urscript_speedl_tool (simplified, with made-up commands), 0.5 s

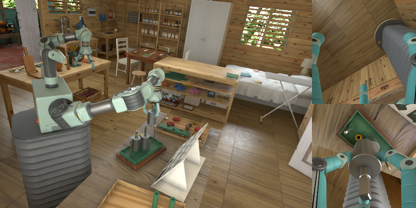R 42 608 1140, 0 100 0, -46 0 -89, 49, tips 0 -31 146, 29 17 146, -28 16 146. L -501 497 1619, 0 100 0, 85 0 -53, 142, tips 0 82 147, 71 -41 147, -71 -41 147. Base. Camera 910, 5 43 90, 99 -10 0

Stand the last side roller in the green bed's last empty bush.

right: speedl(in_tool([-0.041, -0.037, 0.196, 0.00, 0.00, -0.06]), a=5)
right: rq_move(195)
right: set_thumb([0.000, 0.000, 0.000])
right: set_index([0.000, 0.000, 0.000])
right: set_middle([0.000, 0.000, 0.000])
left: speedl(in_tool([0.000, 0.002, 0.000, 0.00, 0.00, 0.00]), a=5)
left: rq_move(0)
left: set_thumb([0.000, 0.000, 0.000])
left: set_index([0.000, 0.000, 0.000])
left: set_middle([0.000, 0.000, 0.000])
set_base([0.000, 0.000, 0.000])
